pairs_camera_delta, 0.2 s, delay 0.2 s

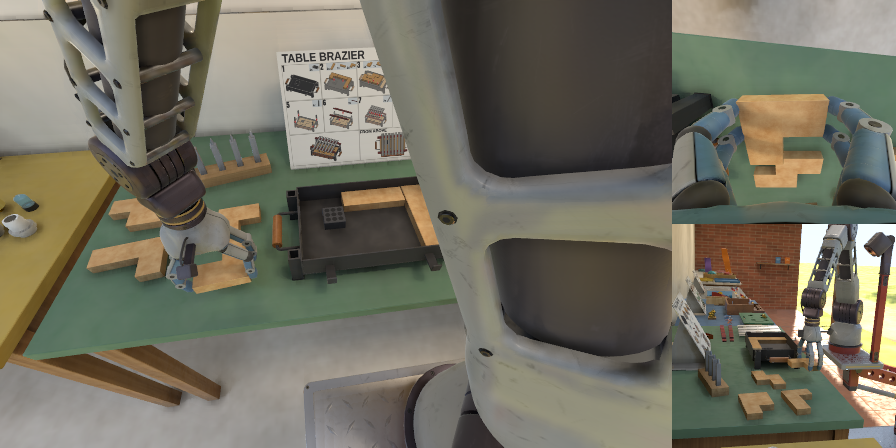R -213 85 496, 0 65 76, -97 19 -16, 91, tips 18 -55 147, 18 52 147, -18 52 147, -18 -55 146. Base. Camera 503, 0 -65 -76

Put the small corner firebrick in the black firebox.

position x=+11 y=-37 z=-28 rotation rx=+0.0 ry=+11.5 rz=+12.9 grip=-15 thumb thumb_x=+0 thumb_y=+29 thumb_z=-2 index index_x=+0 index_y=-47 index_z=-9 middle middle_x=+0 middle_y=-47 middle_z=-9 ring ring_x=+0 ring_y=+50 ring_z=-9
